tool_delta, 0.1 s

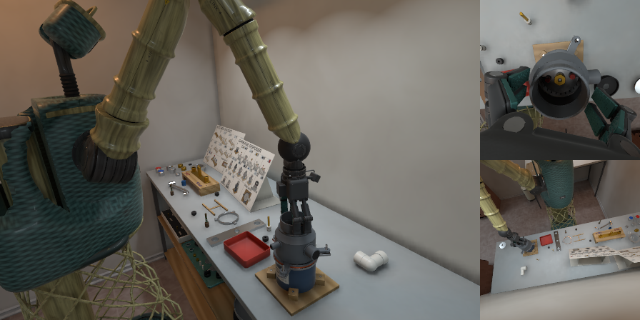R 132 444 716, 1 100 0, 14 0 -99, 105. Base. Camera 667, -2 32 95, 100 7 0

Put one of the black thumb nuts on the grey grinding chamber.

R500499492500500500500 B500500500
